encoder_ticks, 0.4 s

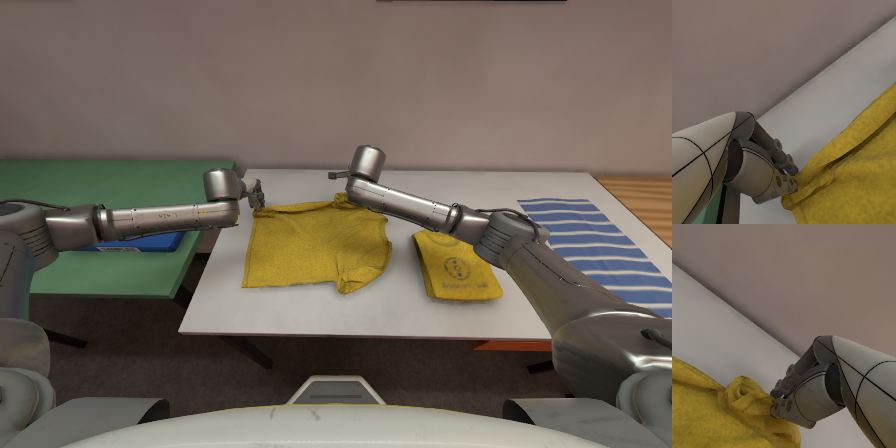R joints 54 30 -60 96 22 -80 72, 723 -58 920, 8 0 -100, 100 -1 8, 1, tips 17 40 135, 25 56 136, 6 58 136, -12 52 132. L joints 55 61 -79 105 26 -53 81, 695 270 874, 7 0 -100, -100 0 -7, 0, tips 17 -41 135, 26 -56 136, 7 -56 137, -11 -52 132. Torso joints 756. Base. Head 0 50. Camera 134 1 1450, 64 0 -77, 0 -100 0
2661,2385,1361,3140,2299,1141,2863,1,17,40,135,25,56,136,6,58,136,-12,52,132,2669,2739,1147,3240,2347,1448,2972,0,17,-41,135,26,-56,136,7,-56,137,-11,-52,132,756,0,0,2048,2049,2618

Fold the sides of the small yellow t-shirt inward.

2621,2406,1357,3236,2255,1093,2894,0,20,65,126,22,41,131,6,50,132,-12,52,132,2649,2756,1145,3277,2295,1439,3010,0,20,-65,126,22,-42,130,6,-46,131,-11,-52,132,756,0,0,2048,2049,2617
